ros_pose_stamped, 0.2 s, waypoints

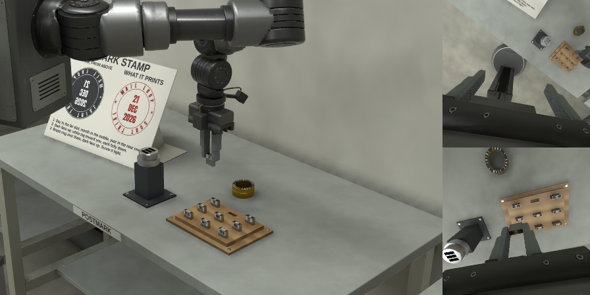R 380 -387 163, 0 0 -100, -39 -92 0, 24. L 312 -50 510, 0 0 -100, 0 -100 0, 110. Camera -1116 -1026 890, 85 35 -40, 38 -92 1
right_pose: {position: {x: 0.3803, y: -0.3872, z: 0.1634}, orientation: {x: 0.980, y: -0.201, z: 0.001, w: 0.000}}
right_gripper: {position: 0.0243}
left_pose: {position: {x: 0.3123, y: -0.0500, z: 0.5097}, orientation: {x: -1.000, y: -0.001, z: 0.000, w: 0.001}}
left_gripper: {position: 0.1100}

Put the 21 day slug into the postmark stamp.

right_pose: {position: {x: 0.3873, y: -0.3446, z: 0.1806}, orientation: {x: 0.980, y: -0.201, z: 0.000, w: 0.001}}
right_gripper: {position: 0.0214}
left_pose: {position: {x: 0.3126, y: -0.0499, z: 0.5096}, orientation: {x: -1.000, y: -0.001, z: 0.000, w: 0.000}}
